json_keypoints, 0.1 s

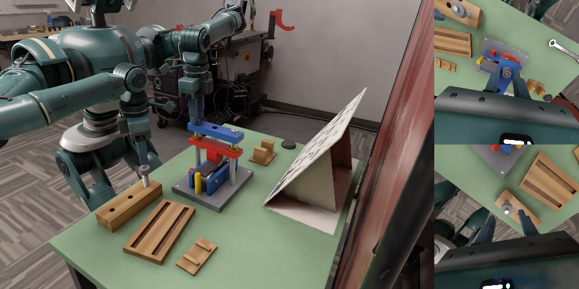R 327 -157 143, 0 1 -100, 82 -58 -1, 50. L 393 2 212, 0 0 -100, -17 99 0, 27. Base. Camera 827 -572 522, -47 74 -49, 84 54 1
{"right": {"points": [327.3, -157.7, 263.4, 298.5, -136.8, 143.6, 355.6, -177.0, 143.2]}, "left": {"points": [393.7, 2.2, 332.5, 389.4, 25.6, 212.5, 397.2, -20.9, 212.4]}, "base": [0.0, 0.0, 0.000]}

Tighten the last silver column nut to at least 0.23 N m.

{"right": {"points": [327.4, -157.7, 263.6, 298.7, -136.7, 143.8, 355.7, -176.9, 143.5]}, "left": {"points": [393.6, 2.6, 332.7, 379.7, 21.8, 212.8, 406.7, -16.7, 212.7]}, "base": [0.1, 0.0, 0.000]}
